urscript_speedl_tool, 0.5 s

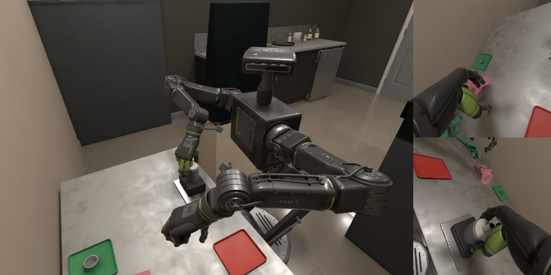R -69 593 709, 1 100 1, -45 1 -89, 65, tips 15 6 124, 24 87 125, 6 87 125, -10 40 63, -21 39 58. L -52 523 358, 0 100 1, 99 0 -12, 56, tips 15 -11 124, 24 -82 126, 6 -82 125, -10 -40 66, -21 -39 60. Base. Camera 1523, 0 53 85, 100 1 0

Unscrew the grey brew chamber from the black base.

speedl(in_tool([0.001, 0.001, -0.001, -0.01, 0.00, 1.99]), a=5) # right
rq_move(81) # right
set_thumb([0.000, 0.000, 0.000]) # right
set_index([0.000, 0.000, 0.000]) # right
set_middle([0.000, 0.000, 0.000]) # right
set_ring([0.000, 0.000, 0.005]) # right
set_little([-0.001, 0.001, 0.003]) # right
speedl(in_tool([-0.001, 0.001, 0.000, 0.00, 0.00, 0.00]), a=5) # left
rq_move(106) # left
set_thumb([0.000, 0.000, 0.000]) # left
set_index([0.000, 0.000, 0.000]) # left
set_middle([0.000, 0.000, 0.000]) # left
set_ring([0.000, 0.000, 0.000]) # left
set_little([0.000, 0.000, 0.000]) # left
set_base([0.000, 0.000, 0.000])
